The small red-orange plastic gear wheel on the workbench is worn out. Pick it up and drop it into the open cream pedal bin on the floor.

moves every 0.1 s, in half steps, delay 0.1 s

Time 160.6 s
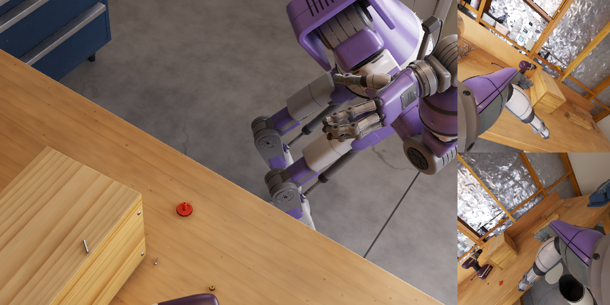C550 R465708562520537409402499478096t515488623i521606624m504606625r487607622e490750659 L552703448409535522525505597096t515512623i521394624m504394625r487393622e616761475

hold
Lm500502500
Li498500500m500519499r500511501
Li496500500m500544485r500542494
Li495500500m502556462r502564467
Lm502543456r503553448
Li498500500m502519467r503526454
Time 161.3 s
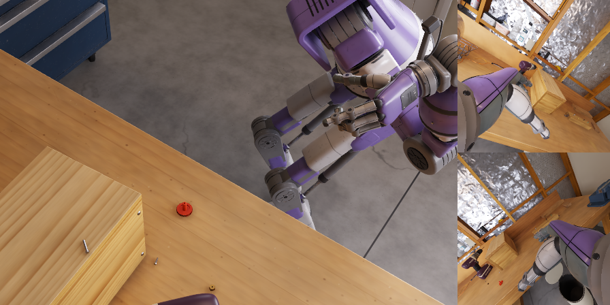C550 R465708562520537409402499478096t515488623i521606624m504606625r487607622e490750659 L552703448409535521525505597077t515512623i517395624m505446601r488448605e616761475

Lr501503475
Lm500501493r500500492
Li499501500m500500496r500499496
L495510497497500501500t500494501i499506501r500500498
L488528493495500502500t500489501i500511501
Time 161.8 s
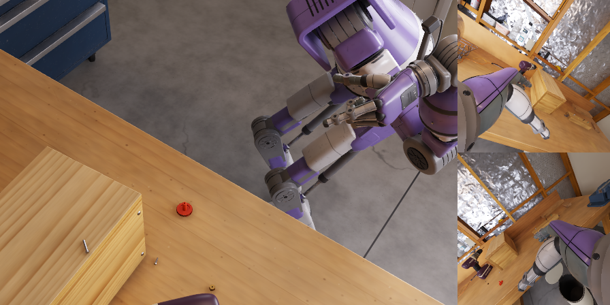C550 R465708562520537409402499478096t515488623i521606624m504606625r487607622e490750659 L551704448409535521525506597070t515511623i515397624m506456575r490460566e616762475

L477546487493502501500t500488501i500514499
L468560483489502499500t500489499i500513493
L461572479488500498500t500490494i500513486
L455580478489498496500t500488486i501511484
L447582476488496493500t500489484i500504492
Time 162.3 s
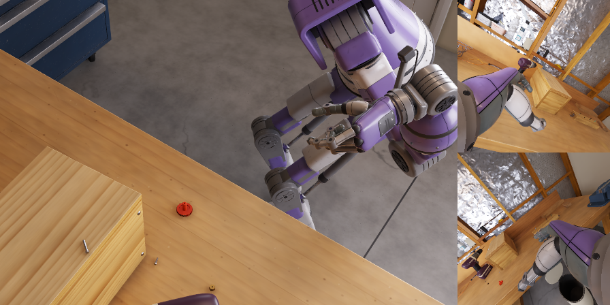C550 R465708562520537409402499478096t515488623i521606624m504606625r487607622e490750658 L543718443409537519525513596042t515494621i515418615m506456575r490460566e612772482

L443578475490494490500t500495491i501502495
L441576479493492487500i500500499
L437574481495490484500t500495500i501506498m500500498r500500499e482520513
L432572483495488479500t500498497i500501499m500500499r500500499e480512498
L427570487497486476500t500495499i500505499e481504485
